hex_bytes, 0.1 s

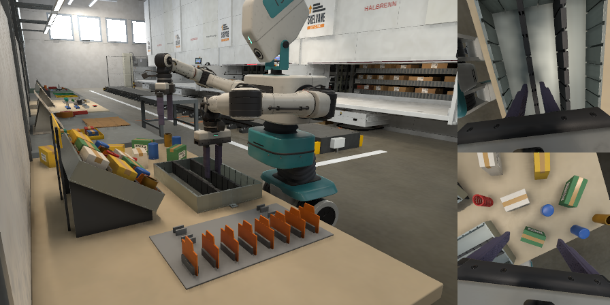R -283 222 1436, 0 100 0, 9 0 100, 128. L -58 377 1135, 0 100 0, -86 0 -52, 32. Base. Camera 1259, 0 25 97, 100 -1 0

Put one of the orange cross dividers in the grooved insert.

80080080080080080000083880E75F800800800BF0800800800
